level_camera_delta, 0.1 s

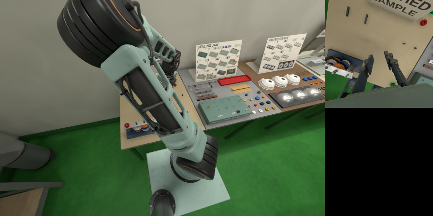R 10 546 477, -10 99 8, 66 1 75, 40. Base. Camera 706, 0 83 56, 100 0 0

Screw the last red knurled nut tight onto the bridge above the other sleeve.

R541500537503498502500 B500500500
